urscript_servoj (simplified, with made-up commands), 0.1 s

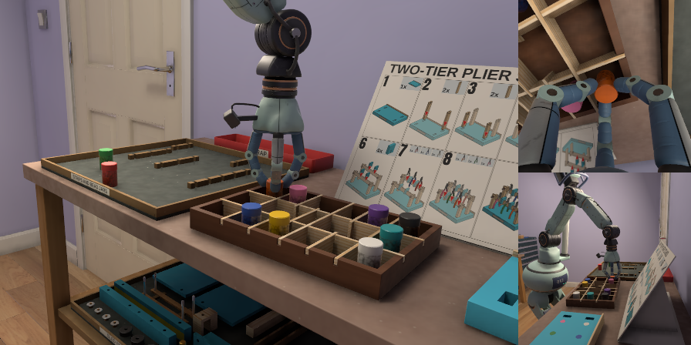R joints 5 29 96 1 45 -65, 499 -43 54, 0 0 -100, 50 87 0, 24, tips 0 -18 146, 18 11 146, -17 10 146. Torso joints 230. Base. Camera 84 -712 280, 48 84 -26, 87 -49 4
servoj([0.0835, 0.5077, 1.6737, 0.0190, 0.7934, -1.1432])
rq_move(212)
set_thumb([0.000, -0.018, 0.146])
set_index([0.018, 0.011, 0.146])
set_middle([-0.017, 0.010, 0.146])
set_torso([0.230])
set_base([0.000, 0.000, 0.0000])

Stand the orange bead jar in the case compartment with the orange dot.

servoj([0.0834, 0.5093, 1.6742, 0.0190, 0.7908, -1.1432])
rq_move(238)
set_thumb([0.000, -0.009, 0.142])
set_index([0.005, 0.004, 0.140])
set_middle([-0.005, 0.004, 0.140])
